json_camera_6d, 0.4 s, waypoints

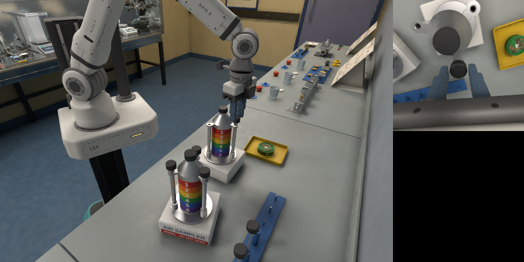R 131 -51 730, 0 83 56, 71 -40 59, 30. Base. Camera 613, 0 -83 -56
{"arm": {"position": [0.131, -0.051, 0.730], "rotation": [-0.709, -0.396, 0.584, 0.705, -0.399, 0.586], "gripper": 0.030}, "base": [0.000, 0.000, 0.000]}

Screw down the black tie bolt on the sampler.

{"arm": {"position": [0.132, -0.046, 0.734], "rotation": [-0.901, -0.244, 0.359, 0.434, -0.505, 0.746], "gripper": 0.030}, "base": [0.000, 0.000, 0.000]}
